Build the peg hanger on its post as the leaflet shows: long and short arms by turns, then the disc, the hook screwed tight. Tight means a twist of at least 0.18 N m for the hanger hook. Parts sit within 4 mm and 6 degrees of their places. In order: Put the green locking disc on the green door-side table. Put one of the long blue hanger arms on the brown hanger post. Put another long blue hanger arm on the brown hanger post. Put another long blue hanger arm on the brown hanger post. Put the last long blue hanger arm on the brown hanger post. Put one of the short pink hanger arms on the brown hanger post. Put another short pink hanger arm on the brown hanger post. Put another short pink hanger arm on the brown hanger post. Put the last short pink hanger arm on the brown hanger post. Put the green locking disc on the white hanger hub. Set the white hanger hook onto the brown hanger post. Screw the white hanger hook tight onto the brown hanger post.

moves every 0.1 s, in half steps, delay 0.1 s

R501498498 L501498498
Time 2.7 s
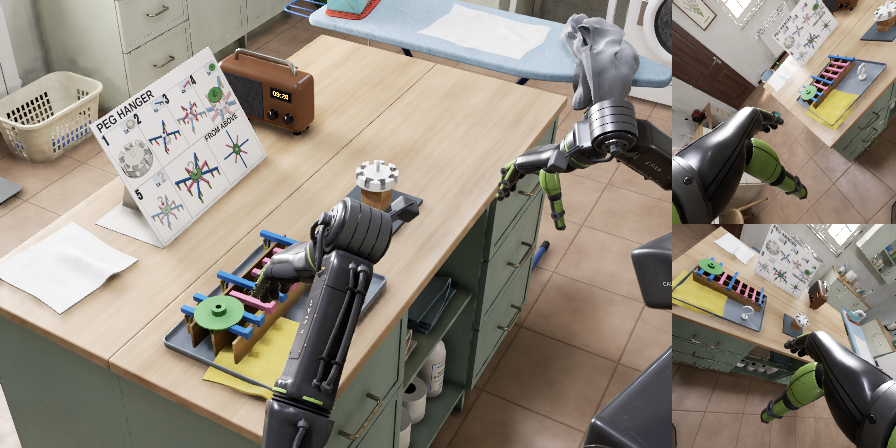C537 R575709543500600500433500574096t515488623i521606624m504606625r487607622l472604602e651705541 L485695466500600500568500427096t515512623i521394624m504394625r487393622l472396602e482692389

B503498502
B509493506
B518487512
B527481518
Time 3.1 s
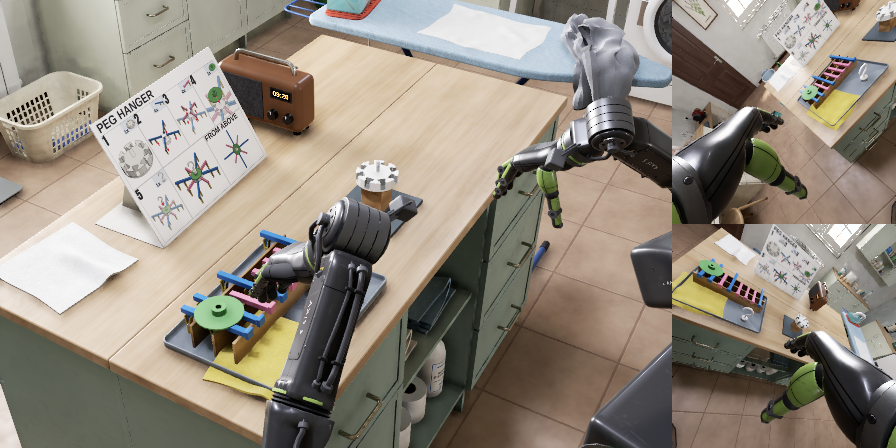C537 R574709543500600500432500573096t515488623i521606624m504606625r487607622l472604602e650705544 L484695466500600501569500427096t515512623i521394624m504394625r487393622l472396602e482692390

B536475523
B542470528
B547466531
B551464534
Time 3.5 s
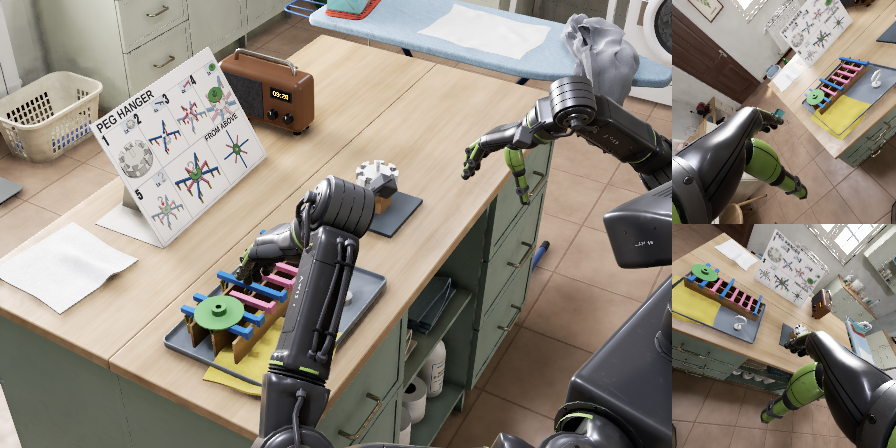C537 R561709562500600500427500568096t515488623i521606624m504606625r487607622l472604602e639705564 L478695478500600500574500433096t515512623i521394624m504394625r487393622l472396602e482692400

B554463536
B555463536
B554463535
B550465533
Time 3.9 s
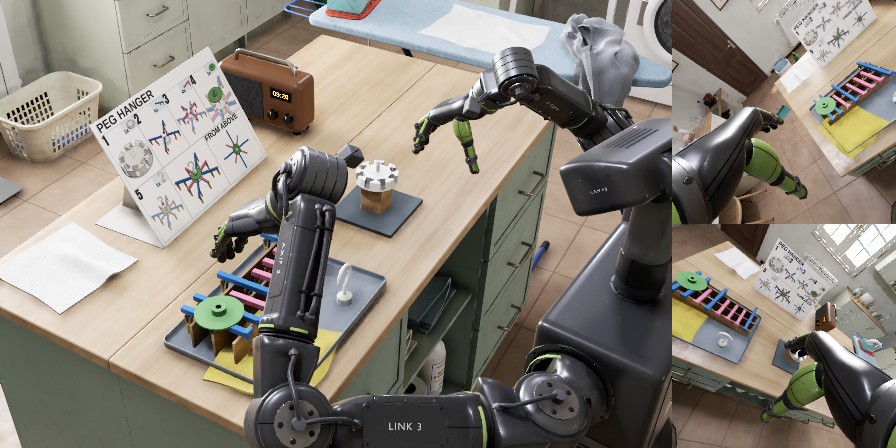C537 R544709582500600500420500561096t515488623i521606624m504606625r487607622l472604602e619705594 L469695490500600500580500440096t515512623i521394624m504394625r487393622l472396602e480692414

B545468530
B540472526
B533477522
B525482517
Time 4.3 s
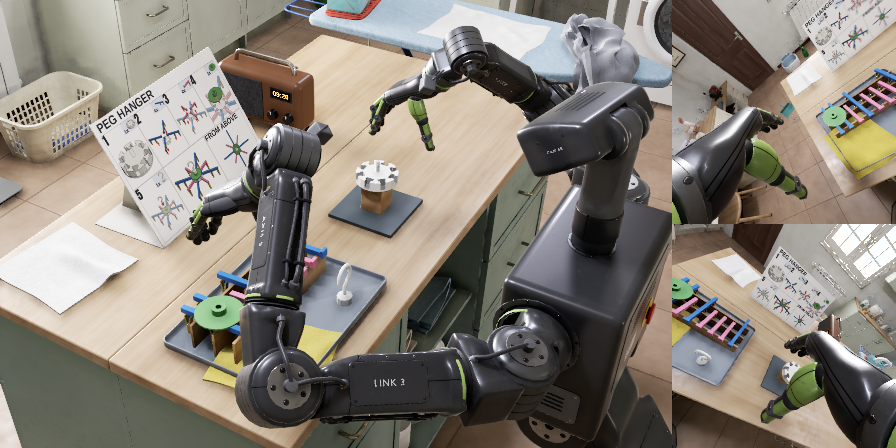C537 R524709602500600499415501552096t515488623i521606624m504606625r487607622l472604602e599705619 L459695503500600500586500448096t515512623i521394624m504394625r487393622l472396602e477692426

B515488511
B507495504
hold
hold
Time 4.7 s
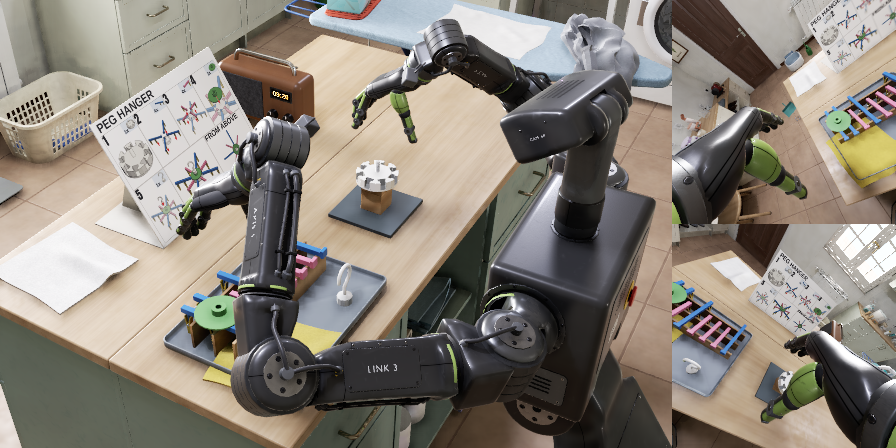C537 R518709607500600499413501550096t515488623i521606624m504606625r487607622l472604602e591705628 L455695506500600500587500451096t515512623i521394624m504394625r487393622l472396602e476692431

hold
hold
hold
hold
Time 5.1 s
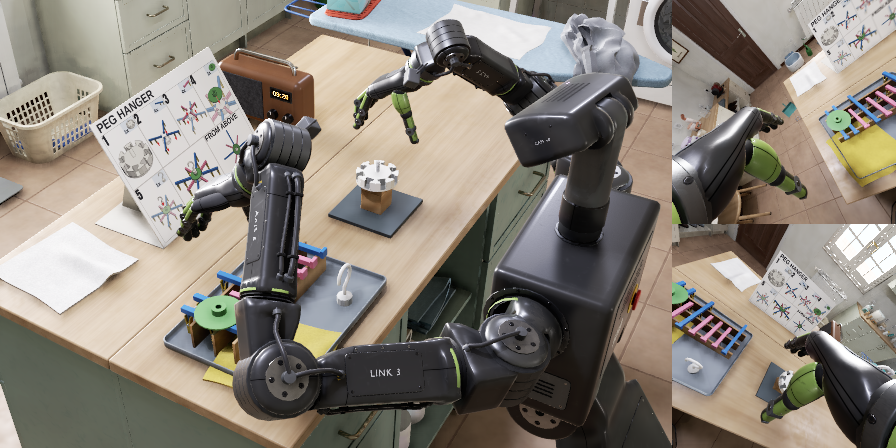C537 R518709606500600500413500550096t515488623i521606624m504606625r487607622l472604602e591705628 L456695505500600501587500451096t515512623i521394624m504394625r487393622l472396602e476692431

hold
hold
hold
hold
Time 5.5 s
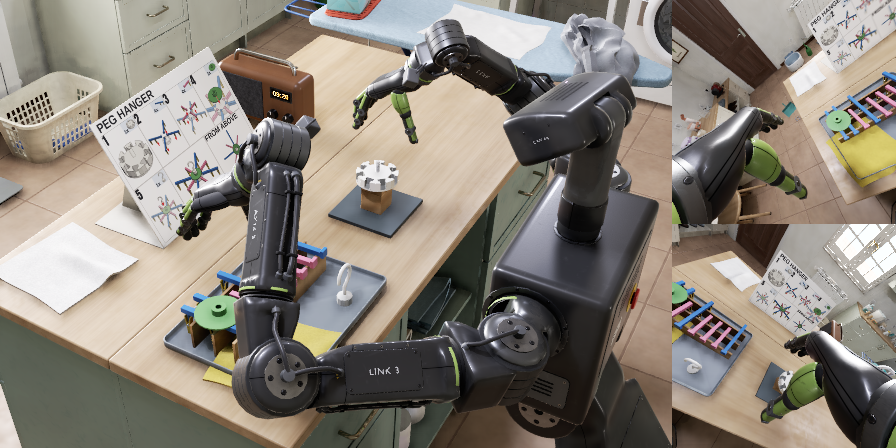C537 R518709606500600500413500550096t515488623i521606624m504606625r487607622l472604602e591705628 L456695505500600501587500451096t515512623i521394624m504394625r487393622l472396602e476692431

Rr500499500
Ri501500500m501500500r500482501l500495503
Ri502500500r501452490l503467506
Ri502500500m502500500r502438461l507440489
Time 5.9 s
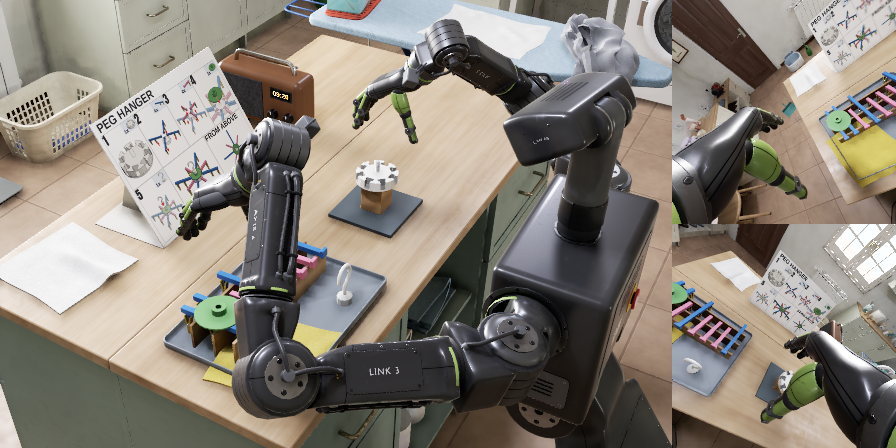C537 R518709606500600500413501550096t515488623i522605624m504606625r487595623l472601604e591705628 L455695505500600501587500451096t515512623i521394624m504394625r487393622l472396602e476692431

Rr502456449l507443460
Rr501482461l502470455
Rr501498481l500495471
Rl501501489
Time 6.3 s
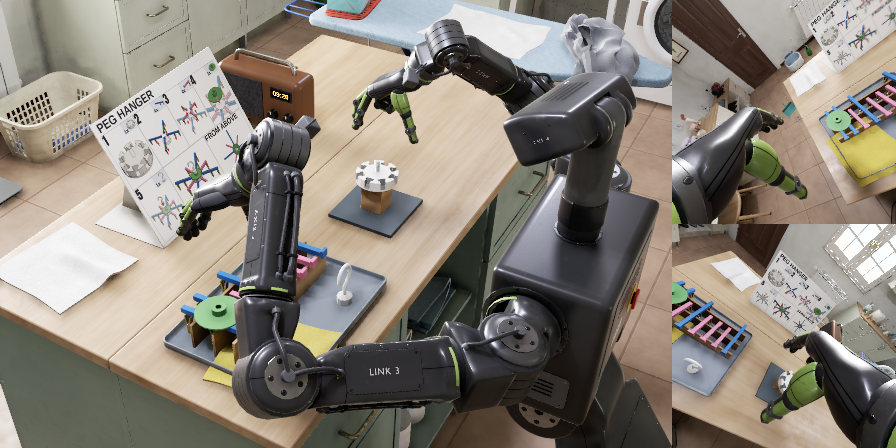C537 R518709606500600500413500550096t515488623i523606624m506606625r489540572l478538567e591705628 L456695505500600501587500451096t515512623i521394624m504394625r487393622l472396602e476692431

Rr500500495l501500495
R496500496t500501500l501500497
R489504488500498500500i500498501e493494498
R477508481500494500500t500505501i500496501m500497500l500500499e489486497
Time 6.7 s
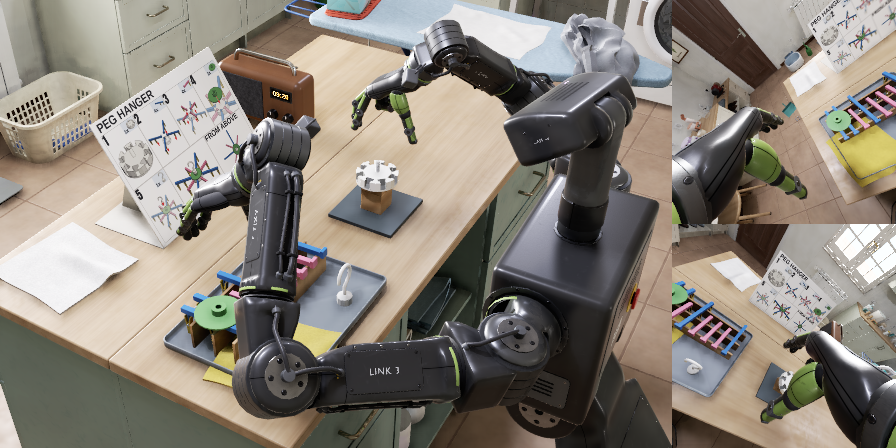C537 R517709605500600500413501550096t515488623i523606624m506606625r490540566l479539560e591705628 L456695505500600500587500451096t515512623i521394624m504394625r487393622l472396602e476692431

R466512472500492500500i500495501m500495500e479486495
R450522462500490500500i501498500m500499500
R439530455500488500500t500508502i500497501m500498501
R434532450500488500500t500503500i500497500m500496500l501500501
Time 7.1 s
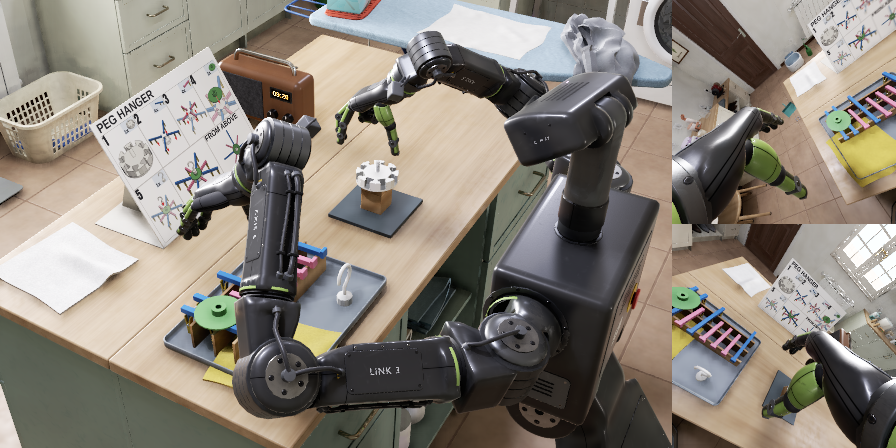C537 R508714599501600500410501544094t515493624i524601625m506603625r490540566l478539559e586703627 L456695505500600501587500451096t515512623i521394624m504394625r487393622l472396602e476692431

R435528445500488503500t500509501i500496501m500495500l501500500
R440526444500488503500t500500499i500499499m500498499
R441526446501488501500t500503500i500497500m500495500
R438528448500488500500t500502499
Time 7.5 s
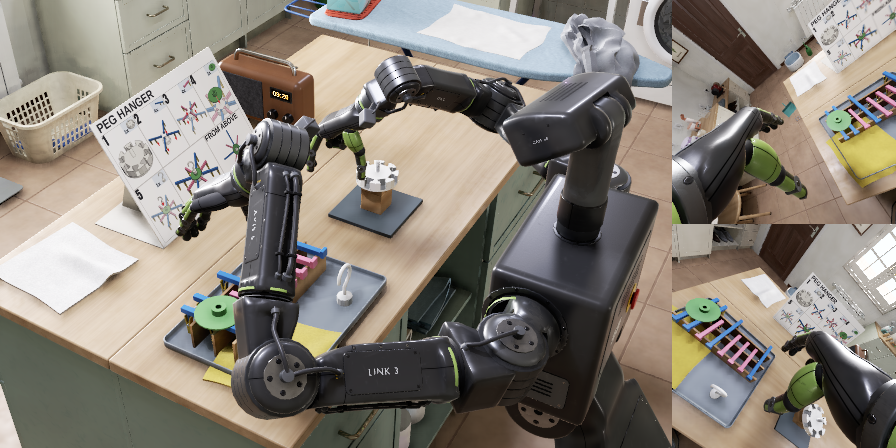C537 R493720587501600500407501536083t515499625i523597626m506599625r490540566l479539559e572705622 L455695505500600500587500451096t515512623i521394624m504394625r487393622l472396602e476692431

R437532450500486500500t500504500i500496500m500495500
R434530450500486503500t500504500i500497500m500495500
R435528451500488503500t500505500i500493500m500495500
R438526451499488501500i500497500m500495500
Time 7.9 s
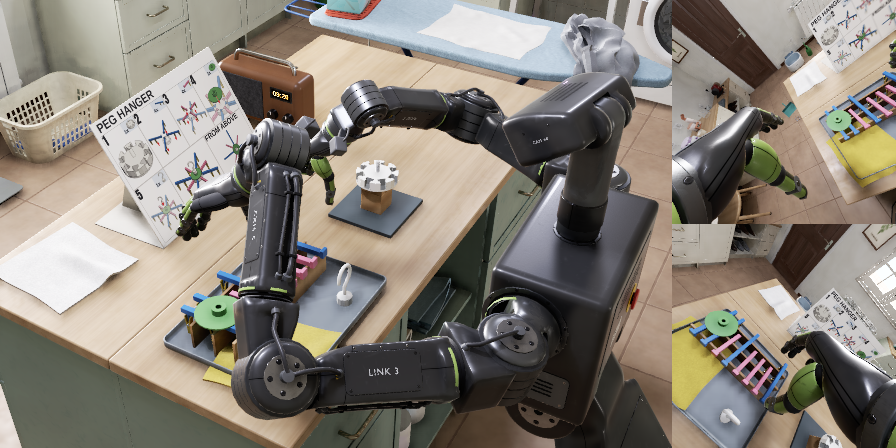C537 R479727576501600500403501526074t515503625i523592626m506592625r490540566l479539559e560707615 L455695505500600501587500451096t515512623i521394624m504394625r487393622l472396602e476692431

R437526450500488500500t500504500i500493500m500495500
R437528450501488501500t500504500i500497500m500495500
R435528448500488503500t500504500i500493500m500495500
R435530448500486503500t500504500i500497500m500495500
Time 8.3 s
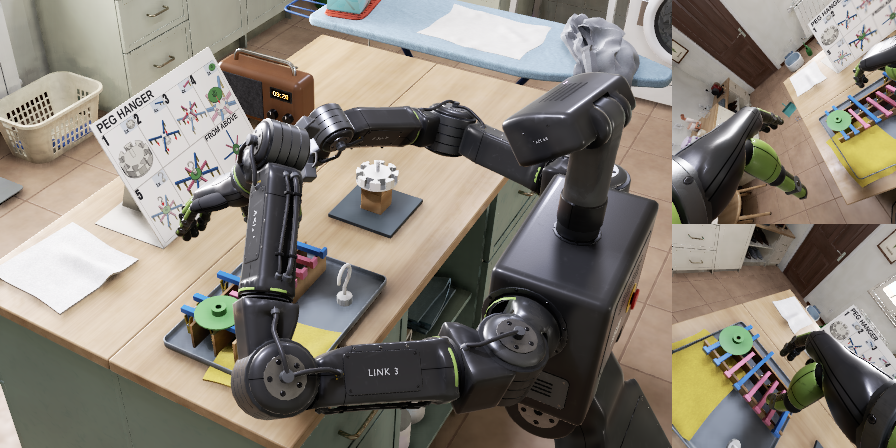C537 R464734565501600500401501517062t515509624i523586626m506586625r490540566l479539559e548709606 L455695505500600501587500451096t515512623i521394624m504394625r487393622l472396602e476692431

R435532451500486503500t500504500i500493500m500495500
R441540454499488501500t500504500i500496500m500495500
R445548456499490501500t500504500i500496500m500495500
R455552460500490503500t500504500i500496500m500495500
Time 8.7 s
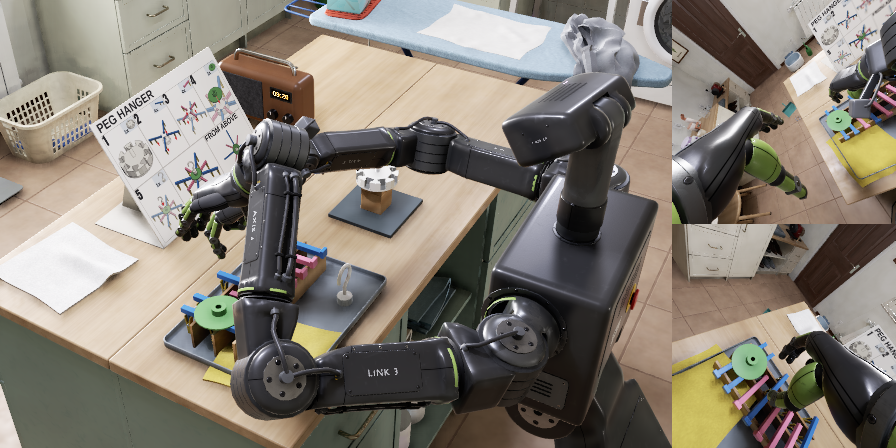C537 R450742554502600500400502507051t515513624i523579626m506580625r490540566l479539559e539711594 L455695505500600501587500451096t515512623i521394624m504394625r487393622l472396602e476692431

R463554466500490503500t500504500
R475548477
R484538485501496501500t501512499i500493499m500494499r500501498l500500499
R490524493t500502500i500498500m500498500r500501500l500500501
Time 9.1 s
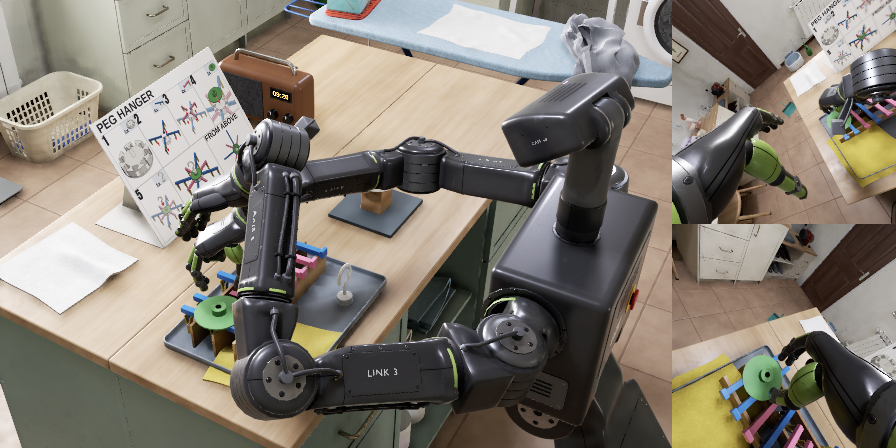C537 R442754547501600500400501502043t515518624i523576626m506576625r490540566l479539559e534715584 L455695505500600501587500451096t515512623i521394624m504394625r487393622l472396602e476692431

R494516497499498501500t500499500i500501500m501501500r500500501l500500501e495498491
hold
hold
R503496500
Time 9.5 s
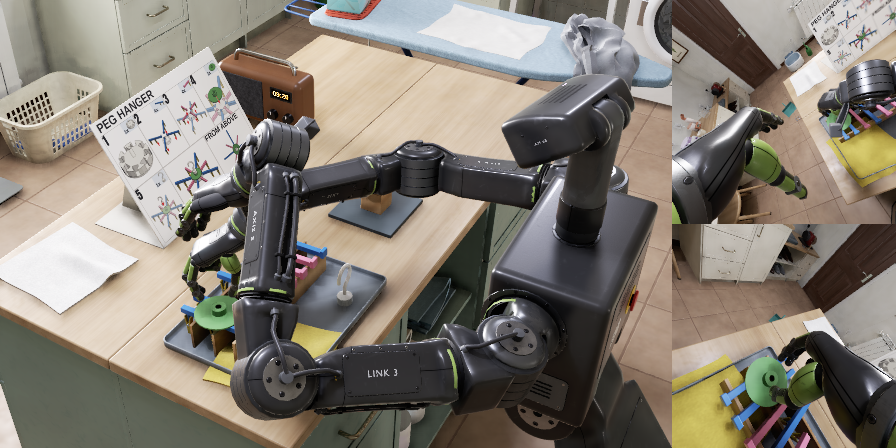C537 R440757546501600500400501500041t515519624i523575626m507575625r490540566l479539560e533716582 L455695505500600501587500451096t515512623i521394624m504394625r487393622l472396602e476692432

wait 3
R506496500
R507496502
hold
R504496502
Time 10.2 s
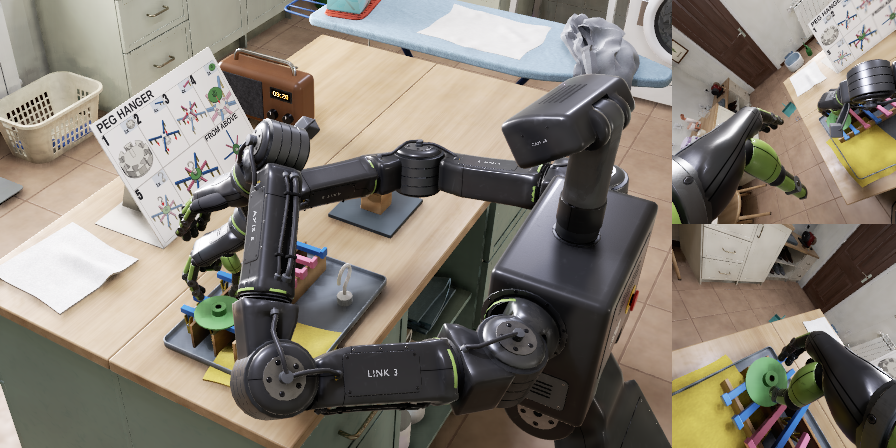C537 R441757546501600500400501500042t515519624i523575626m507576625r490540566l479539560e533716583 L455695505500600501587500451096t515512623i521394624m504394625r487393622l472396602e476692432

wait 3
R504500502
R503502503e497490497
R501506501
R501508501
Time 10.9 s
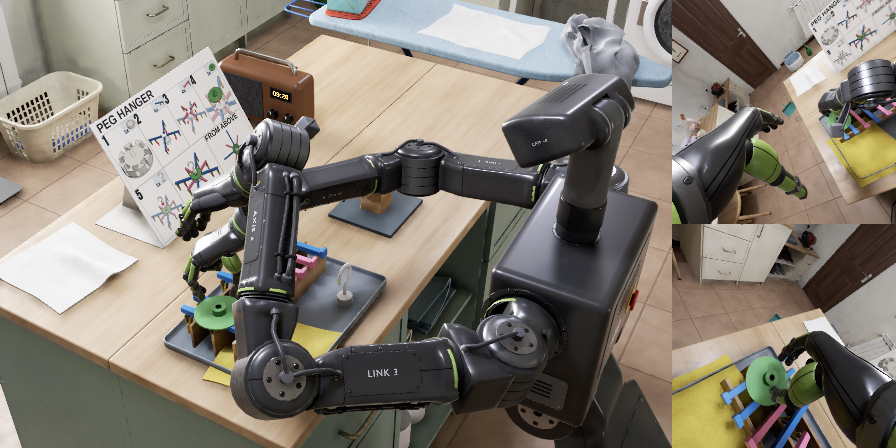C537 R441757546501600500400501500042t515519624i523575626m507576625r490540566l479539560e533715583 L455695505500600501587500451096t515512623i521394624m504394625r487393622l472396602e476691431

R503514500e496498496
R500508500
R500506503
R503508500
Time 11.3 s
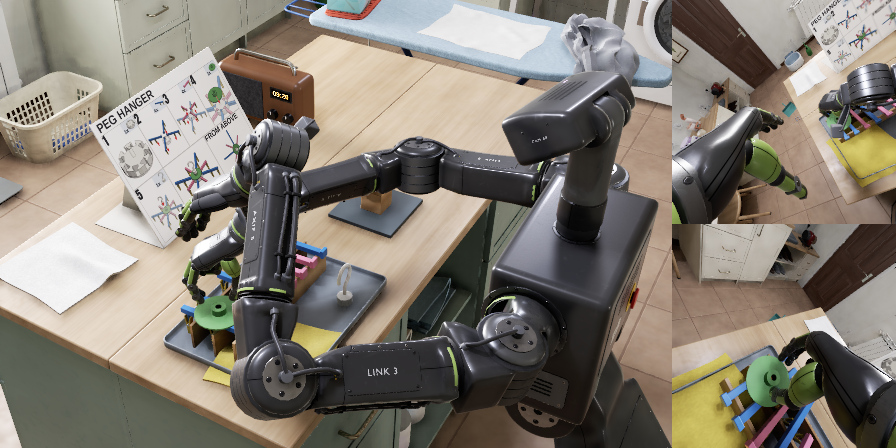C537 R440760546501600500400501500042t515519624i523575626m507576625r490540566l479539560e533714583 L455695505500600501587500451096t515512623i521394624m504394625r487393622l472396602e476691431

R504508502e499496499
R503508503
R503506503
R503510500
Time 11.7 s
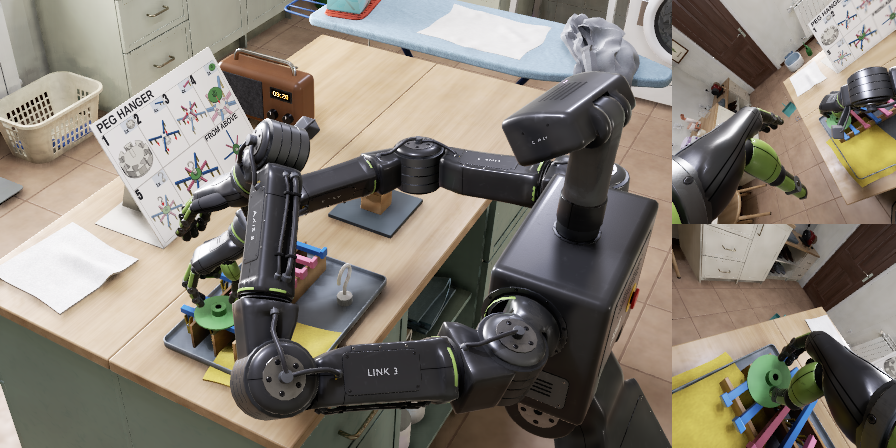C537 R440762547501600500400501500042t515519624i523575626m507576625r490540566l479539560e533714583 L455695505500600501587500451096t515512623i521394624m504394625r487393622l472396602e476691431

R501510501
R501508501
R504506502
R504506502
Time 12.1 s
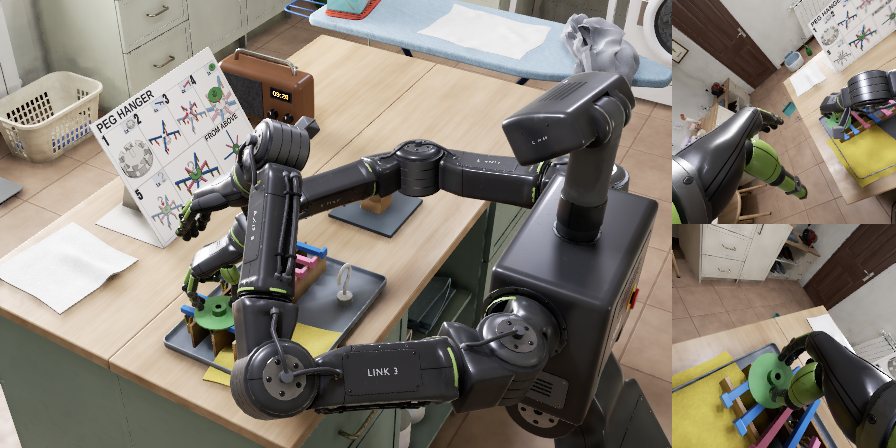C537 R440764547501600500400501500042t515519624i523575626m507576625r490540566l479539560e533715582 L455695505500600501587500451096t515512623i521394624m504394625r487393622l472396602e476691431

R504504502
hold
R503498500
R503498500
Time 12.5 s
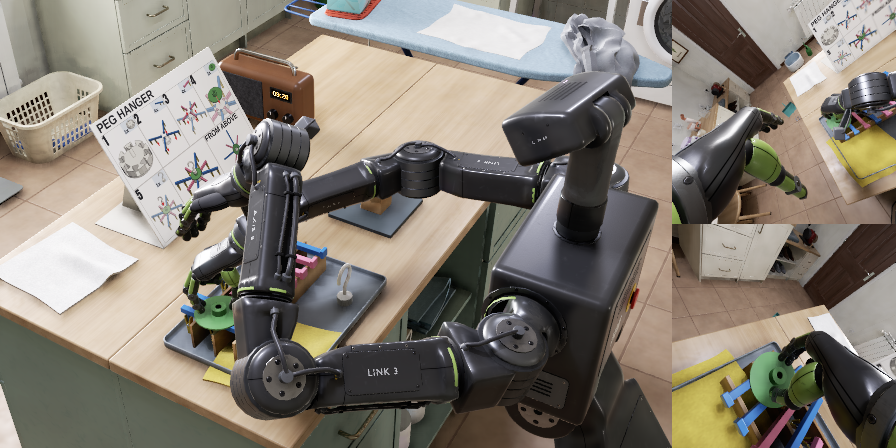C537 R440766547501600500400501500042t515519624i523575626m507576625r490540566l479539560e533716583 L455695505500600501587500451096t515512623i521394624m504394625r487393622l472396602e476691431

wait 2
Rt500511500i500489500m500489500
Rt500512500i500487500m500488500
Rt500511500i500491500m500489500
Rt500508498i500495498m499496498r500500499l500500499
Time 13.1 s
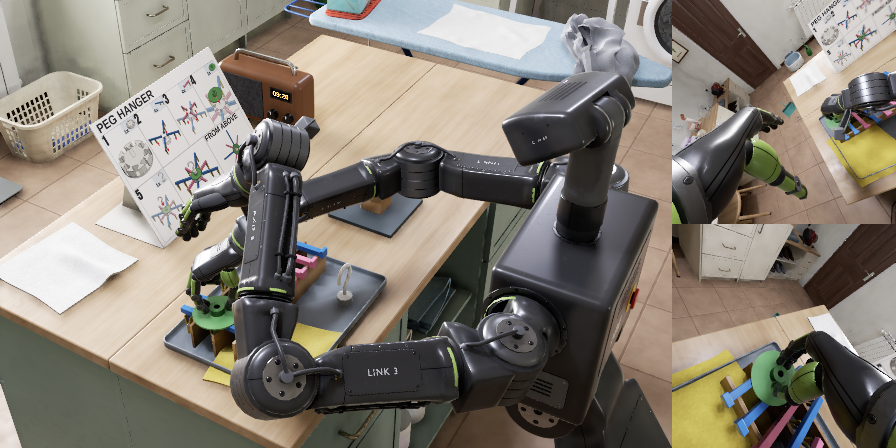C537 R440766547501600500400501500024t515527625i523566626m507566626r490540566l479539560e533716583 L455695505500600501587500451096t515512623i521394624m504394625r487393622l472396602e476691431

Rt502520493i499490496m499492496r500500497l501500497
Rt503532486i498484494m499486493
Rt504532486i498483494m499485493r500500497l501501497
Rt503532486i497482494r500500497l501501497
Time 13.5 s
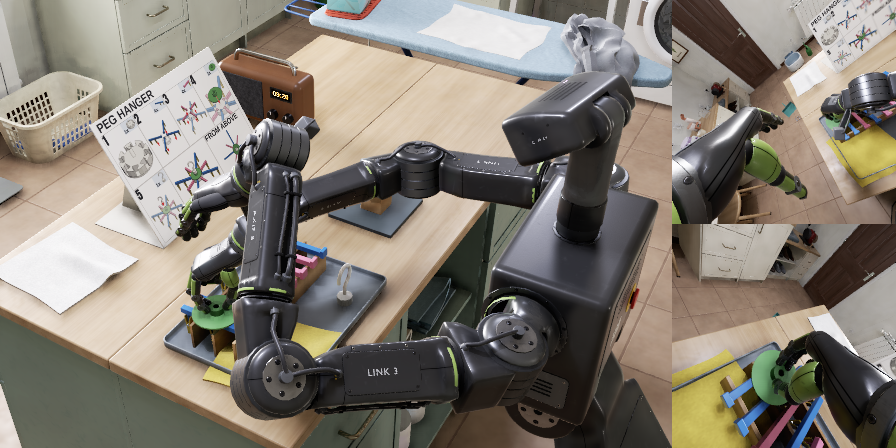C537 R440766547501600500400501500019t516531623i524565625m506565625r490540564l479539557e533716583 L455695505500600501587500451096t515512623i521394624m504394625r487393622l472396602e476691431

Rt503531486m500484493
Rt503529487i497483494m500485493r500500497l500500498
Rt502527488i497484494m500486494r500501497l500500498
R503494500t502524490i498485495m500488495l500500498
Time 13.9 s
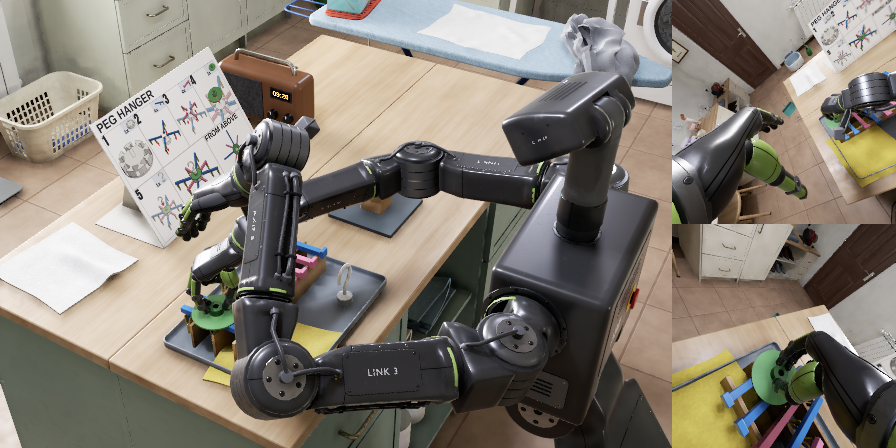C537 R440766547501600500400501500018t516531623i524565625m506565624r490540560l479540554e533716583 L455695505500600501587500451096t515512623i521394624m504394625r487393622l472396602e476691431

R504488499t501523491i498486495r500501497l500501498
R504476499l500501498
R504458499m500489496r500501498
R506440503i497487496l500501499
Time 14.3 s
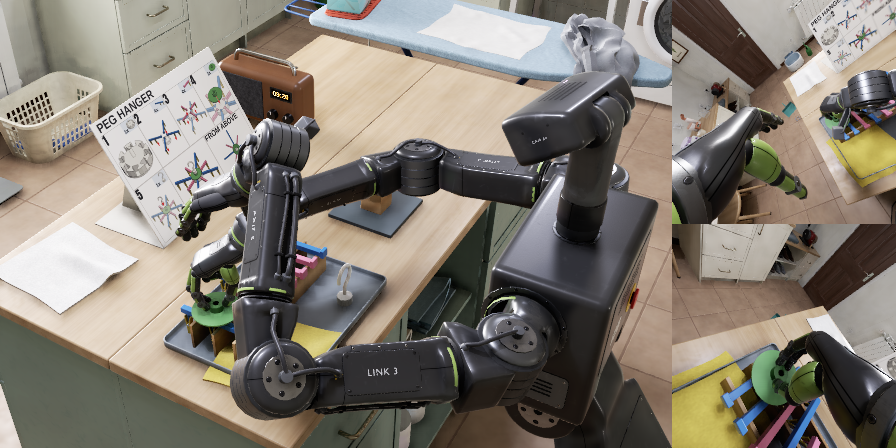C537 R440763547500600500400500500019t515531623i524564625m506565624r490541557l478541552e533715583 L455695505500600501587500451096t515512623i521394624m504394625r487393622l472396602e476691431

R510424510501502501500
R519420520r500502499
R533428532500504500500
R545442545500506500500
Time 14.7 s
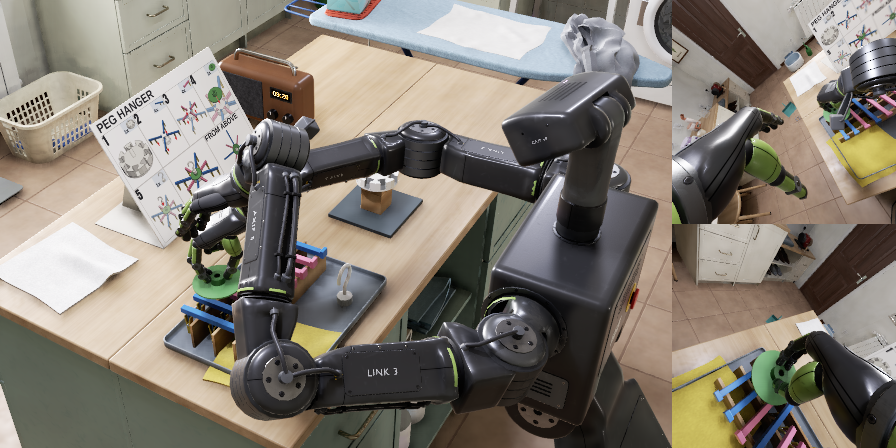C537 R442747549500600500400500501019t515531623i524565625m507565625r490543556l478542551e534707586 L455695505500600501587500451096t515512623i521394624m504394625r487393622l472396602e476691431

R556458557500506500500t502522492m499488495
R562468563499506499500
R564474563499506499500
R563478562500506500500 L503498500
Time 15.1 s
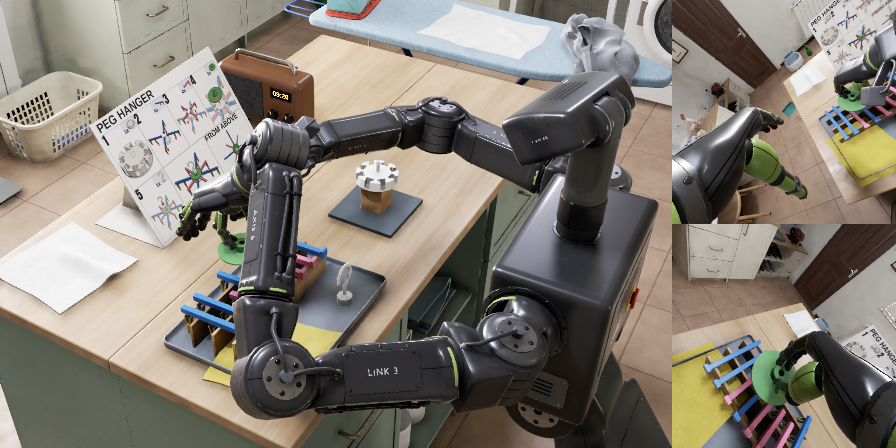C537 R454739562500600500400500506019t515531623i524565625m506565625r490543556l478542551e543702599 L455695505500600501587500451096t515512623i521394624m504394625r487393622l472396602e476691431

R563482562501508499500
R563482562500508497500
R563480562499506499500
R562476563500506500500
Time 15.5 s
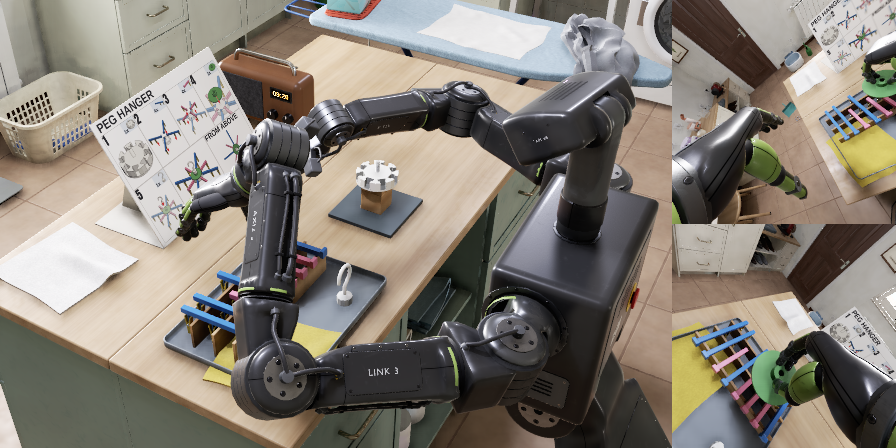C537 R467735575500600500401500512019t515531623i524565625m506565625r490543556l478542551e555701611 L455695505500600501587500451096t515512623i521394624m504394625r487393622l472396602e476691431

R561476566500508500500
R559478566499508499500
R559478566499506499500
R559480566499506499500
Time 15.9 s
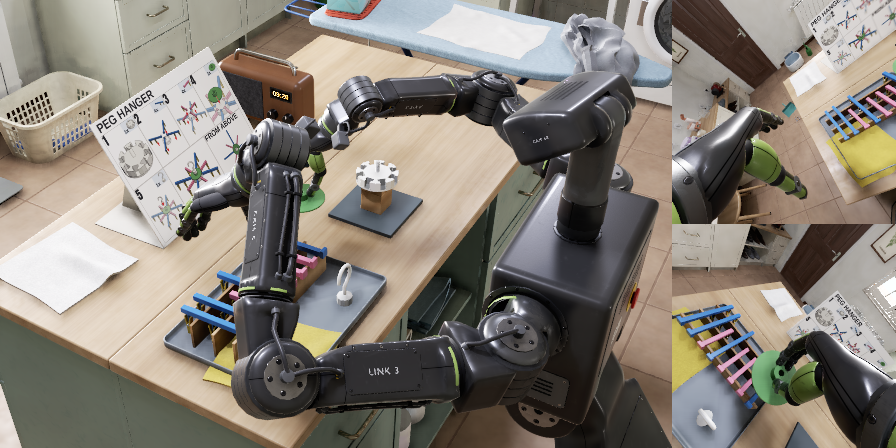C537 R480730590500600500401500517019t515531623i524565625m506565625r490543556l478542551e569700620 L455695505500600501587500451096t515512623i521394624m504394625r487393622l472396602e476692431

R560484564497508500500
R562490563496508501500
R567496563494508503500
R570502560491506503500
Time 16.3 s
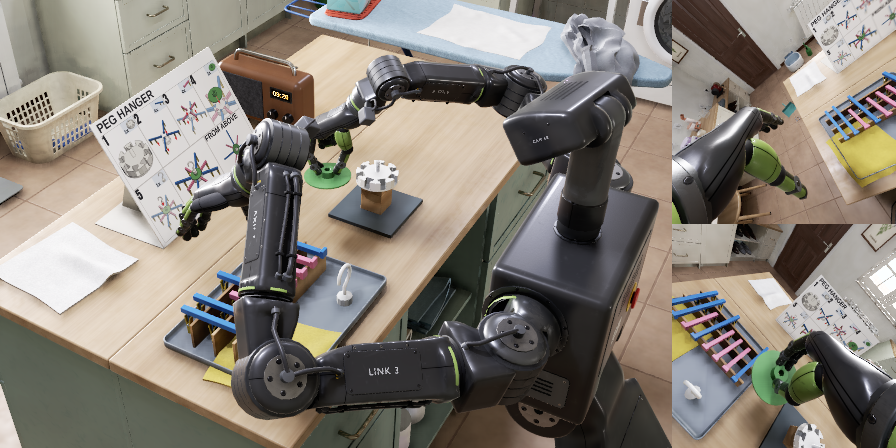C537 R493728604499600498403499523019t515531623i524565625m506565625r490543556l478542551e584700626 L455695505500600501587500451096t515512623i521394624m504394625r487393622l472396602e476692431

R569506562490508504500
R563508562490508504500
R559512563490508504500
R557512564488508505500
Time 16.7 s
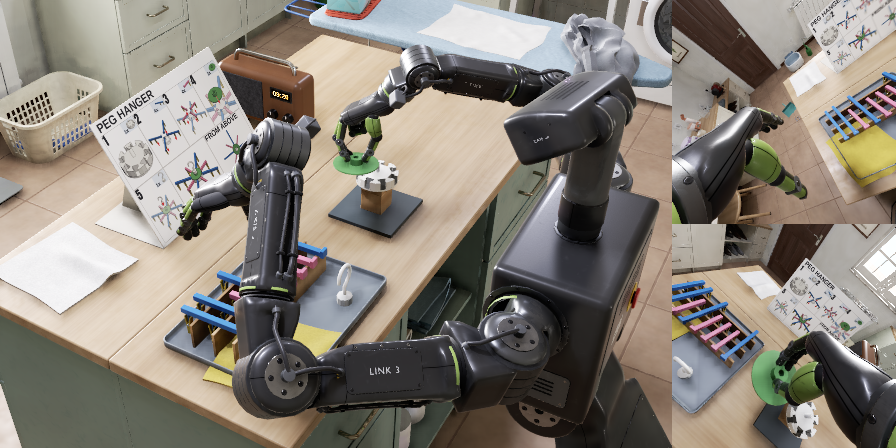C537 R507730617495599490404498528019t515531623i524565625m506565625r490543556l478542551e603704629 L456695505500600501587500451096t515512623i521394624m504394625r487393622l472396602e476692431

R560512564488508505500
R560510561490508504500
R558508553490508504500
R552508544491506505500
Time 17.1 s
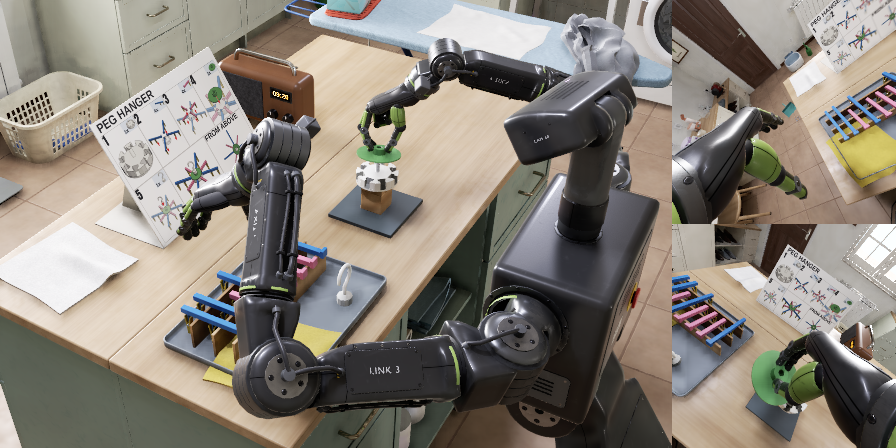C537 R517732630491598484406497534019t515531623i524565625m506565625r490543556l478542551e618707628 L456695505500600501587500451096t515512623i521394624m504394625r487393622l472396602e476692431

R541506535493506504500
R530504527
R519500518499502501500
R511498509499502501500
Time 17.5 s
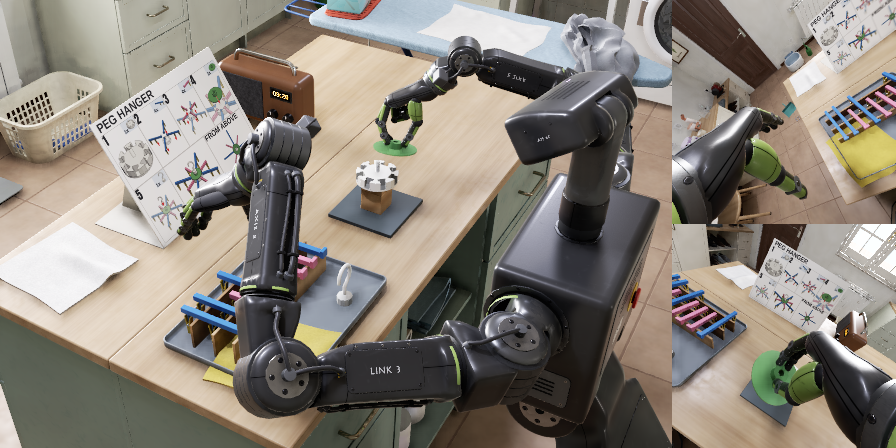C537 R527734639488597479407497538019t515531623i524565625m506565625r490543556l478542551e628707626 L456695506500600500587500451096t515512623i521394624m504394625r487393622l472396602e476692431

hold
hold
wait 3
R500498494
hold
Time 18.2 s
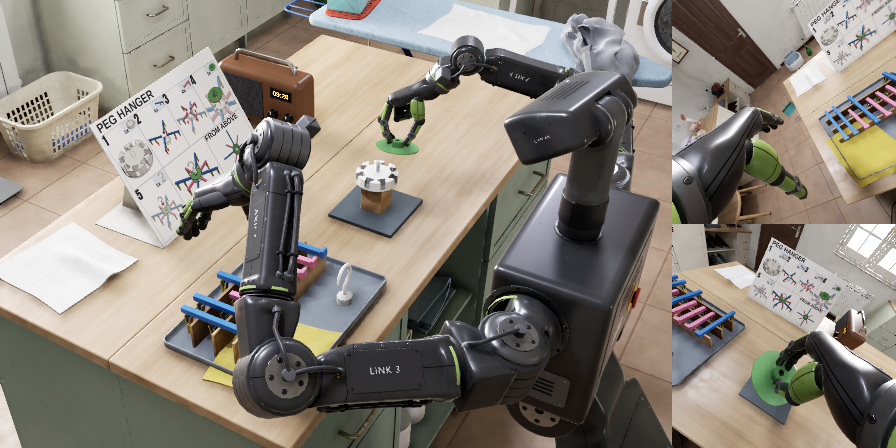C537 R528734639487597478408497539019t515531623i524565625m506565625r490543556l478542551e629707625 L456695506500600500587500451096t515512623i521394624m504394625r487393622l472396602e476692431

R499496496
R500496497
hold
hold
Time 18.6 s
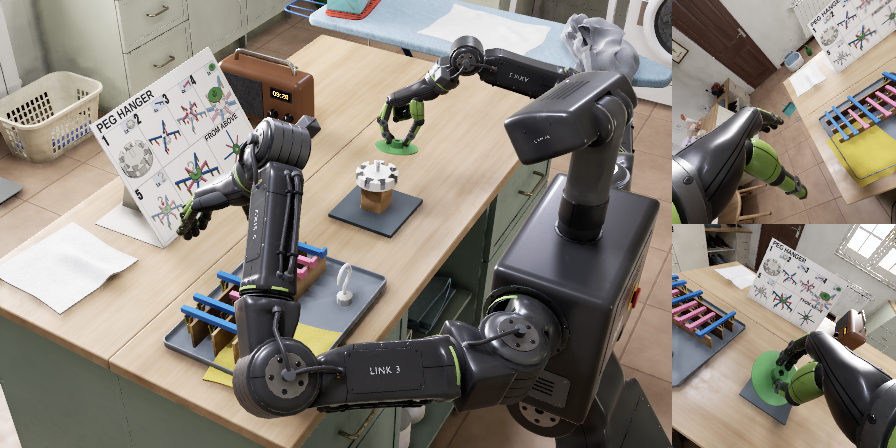C537 R527734639487597478408497538019t515531623i524565625m506565625r490543556l478542551e629707625 L456695505500600500587500451096t515512623i521394624m504394625r487393622l472396602e476692431

B501497500
B502489500
B503480500
B505471500
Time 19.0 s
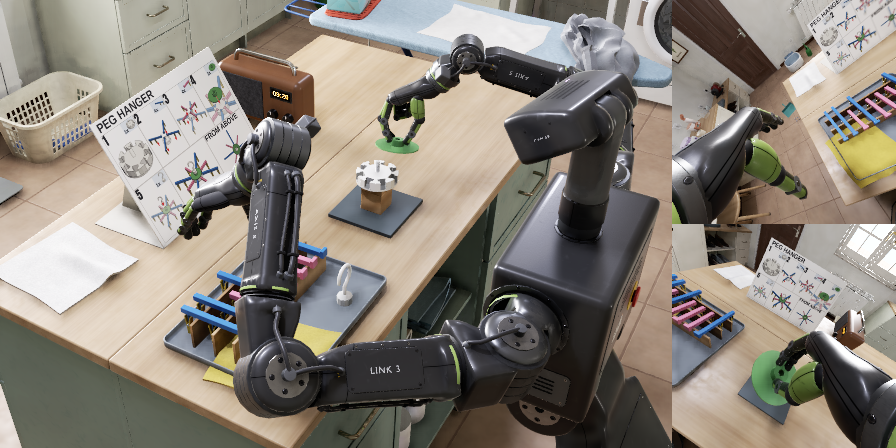C537 R528734641487597478408497538019t515531623i524565625m506565625r490543556l478542551e629707627 L456695507500600501587500451096t515512623i521394624m504394625r487393622l472396602e477692433

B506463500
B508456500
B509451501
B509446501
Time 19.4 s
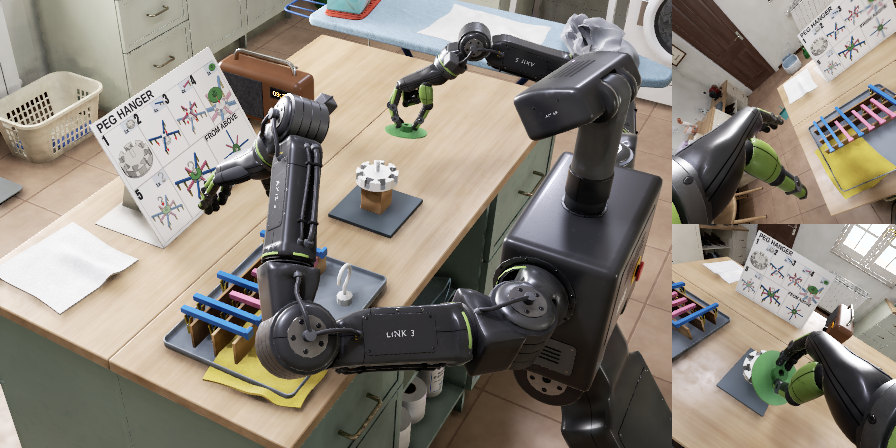C537 R534734658487597478408497539019t515531623i524565625m506565625r490543556l478542551e635707642 L462695524500600501587500451096t515512623i521394624m504394625r487393622l472396602e482691448

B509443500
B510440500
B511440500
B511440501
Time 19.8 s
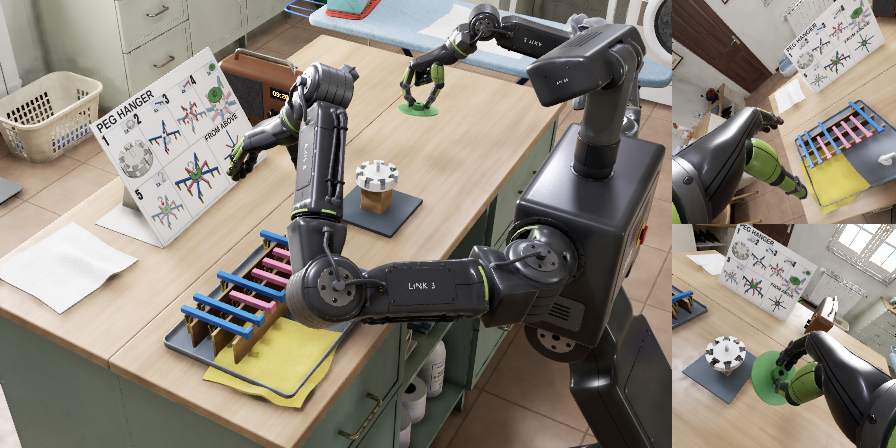C537 R543734682487597478408496538004t516540621i523558623m506559623r490543556l478542551e643707665 L471695548500600501587500451096t515512623i521394624m504394625r487393622l472396602e491692471

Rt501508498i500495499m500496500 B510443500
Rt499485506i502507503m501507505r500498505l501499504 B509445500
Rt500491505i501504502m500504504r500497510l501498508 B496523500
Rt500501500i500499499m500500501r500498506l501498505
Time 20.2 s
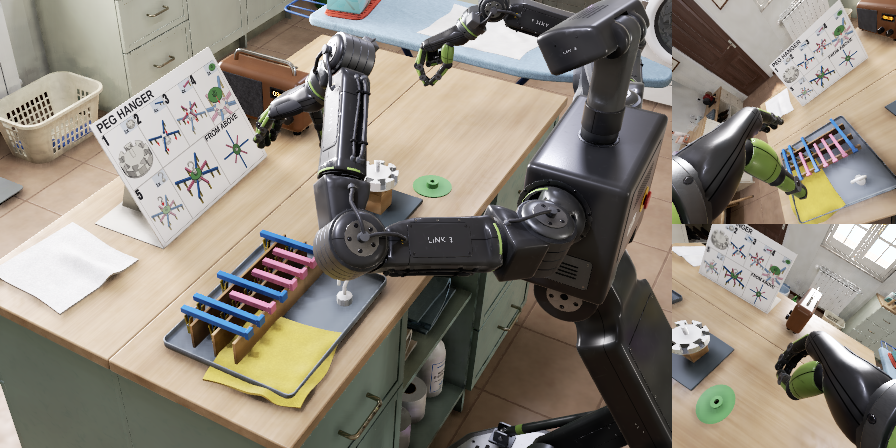C537 R551735706487596477408496538001t516541621i523558624m506557624r490542558l478541553e652707689 L480695572500600500587500451096t515512623i521394624m504394625r487393622l472396602e499692495

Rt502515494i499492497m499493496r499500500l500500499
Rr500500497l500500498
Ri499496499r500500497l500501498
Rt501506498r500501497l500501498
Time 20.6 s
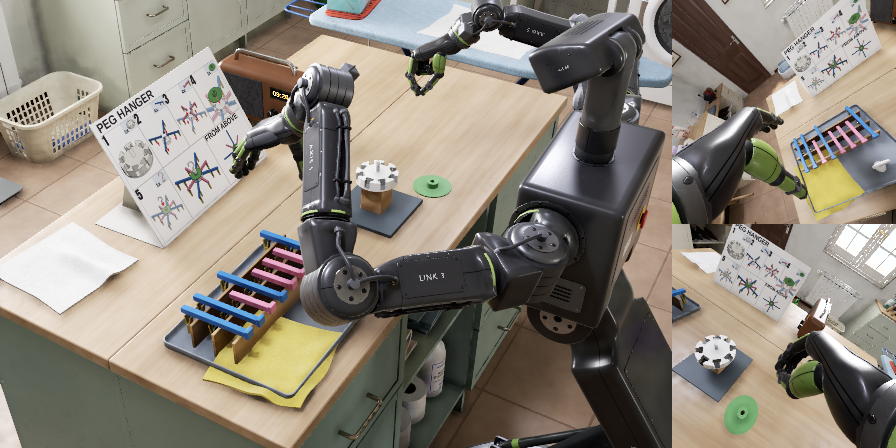C537 R542729681488598482407496537000t516547620i523555623m505554622r490541561l479540555e647707679 L470697545502600504588501452096t515512623i521394624m504394625r487393622l472396602e497694478

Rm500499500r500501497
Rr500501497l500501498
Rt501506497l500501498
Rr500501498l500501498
